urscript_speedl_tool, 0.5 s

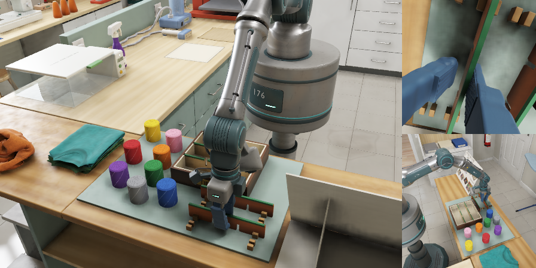R 37 670 661, 0 100 0, 41 0 91, 16. Base. Camera 703, -2 53 85, 100 4 0

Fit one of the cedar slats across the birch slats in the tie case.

speedl(in_tool([0.000, -0.002, 0.001, 0.00, 0.00, 0.00]), a=5)
rq_move(255)
set_base([0.000, 0.000, 0.000])
